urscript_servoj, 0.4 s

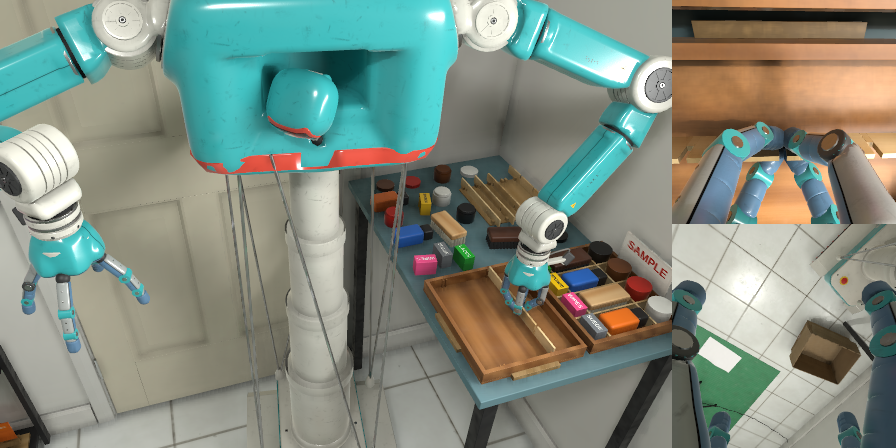R joints 37 70 -35 125 -100 98 146, 354 -333 331, 0 0 -100, 0 100 0, 126, tips 0 -73 123, 72 0 123, 0 72 123, -72 0 123. L joints 13 74 -82 114 24 -43 -51, 161 402 30, 6 -1 -100, 56 83 2, 2, tips 0 7 123, 8 0 123, 0 -9 123, -9 0 123. Torso joints 656. Base. Camera 918 -69 864, -79 10 -61, 12 99 0
servoj([0.6426, 1.2290, -0.6138, 2.1875, -1.7444, 1.7145, 2.5459]) # right
rq_move(0) # right
set_thumb([0.000, -0.073, 0.123]) # right
set_index([0.072, 0.000, 0.123]) # right
set_middle([0.000, 0.072, 0.123]) # right
set_ring([-0.072, 0.000, 0.123]) # right
servoj([0.2220, 1.2897, -1.4314, 1.9970, 0.4266, -0.7458, -0.8916]) # left
rq_move(251) # left
set_thumb([0.000, 0.007, 0.123]) # left
set_index([0.008, 0.000, 0.123]) # left
set_middle([0.000, -0.009, 0.123]) # left
set_ring([-0.009, 0.000, 0.123]) # left
set_torso([0.656])
set_base([0.000, 0.000, 0.0000])

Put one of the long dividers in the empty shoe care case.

servoj([0.6442, 1.2276, -0.6147, 2.1873, -1.7448, 1.7158, 2.5471]) # right
servoj([0.2099, 1.2660, -1.4306, 1.9626, 0.4064, -0.7297, -0.8872]) # left
rq_move(255) # left
set_thumb([-0.001, -0.010, 0.112]) # left
set_index([-0.012, 0.004, 0.108]) # left
set_middle([-0.002, 0.014, 0.107]) # left
set_ring([0.014, 0.004, 0.106]) # left
set_base([0.000, 0.000, 0.0004])
